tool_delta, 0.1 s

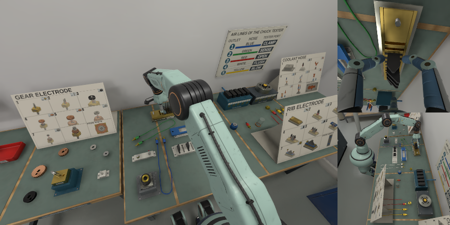R -22 589 602, 25 97 8, 12 -11 99, 100, tips 0 -31 146, 24 16 146, -98 57 127. Base. Camera 650, 0 72 69, 100 0 0

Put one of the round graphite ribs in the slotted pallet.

R500500500500500500502t500500500i503500500 B500500500
